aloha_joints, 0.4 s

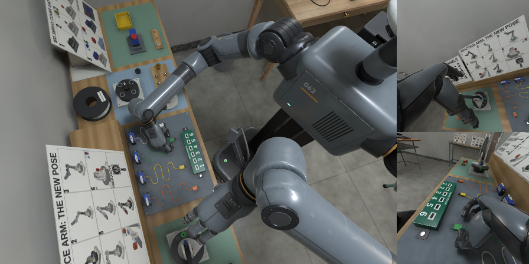R joints 5 46 -11 86 87 -81 -47, 433 -322 16, -39 18 -90, 53 85 -6, 16, tips 17 24 108, 26 68 109, 6 44 75, -13 40 67. L joints 96 48 -59 98 -108 94 -112, 523 -21 462, 0 0 -100, -100 0 0, 96, tips 17 13 122, 29 -106 123, 6 -107 125, -18 -107 121. Torso joints 755. Camera 568 -50 993, -25 -21 -94, -75 66 5
[1.681, 0.838, -1.032, 1.710, -1.892, 1.638, -1.956, 1.00, 0.017, 0.013, 0.122, 0.029, -0.106, 0.123, 0.006, -0.107, 0.125, -0.018, -0.107, 0.121, 0.094, 0.798, -0.195, 1.507, 1.519, -1.413, -0.827, 0.16, 0.017, 0.024, 0.108, 0.026, 0.068, 0.109, 0.006, 0.044, 0.075, -0.013, 0.040, 0.067, 0.755]

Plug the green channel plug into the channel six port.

[1.681, 0.838, -1.032, 1.710, -1.891, 1.638, -1.956, 1.00, 0.017, 0.013, 0.122, 0.029, -0.106, 0.123, 0.006, -0.107, 0.125, -0.018, -0.107, 0.121, 0.078, 0.785, -0.198, 1.488, 1.504, -1.379, -0.850, 0.16, 0.017, 0.024, 0.108, 0.026, 0.069, 0.109, 0.006, 0.044, 0.075, -0.013, 0.040, 0.067, 0.755]
